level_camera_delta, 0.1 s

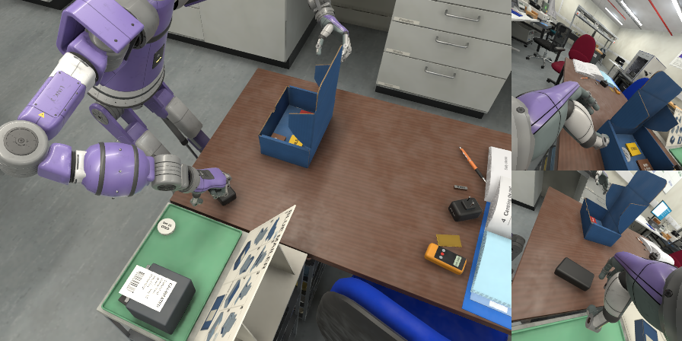R -160 955 627, -2 100 -3, 84 3 55, 37, tips 15 11 113, 15 83 114, 6 43 74, -10 41 66. L 199 879 1113, -37 41 -83, -92 -1 40, 52, tips 15 -14 124, 21 -81 126, 4 -80 125, -12 -81 122. Base. Camera 1771, -3 80 60, 100 4 0

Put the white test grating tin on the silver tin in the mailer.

R455512484501485498500t500500500m500500500r500500500 L500500500500500500499t500500500i500500500m500500500r500500500 B500500500
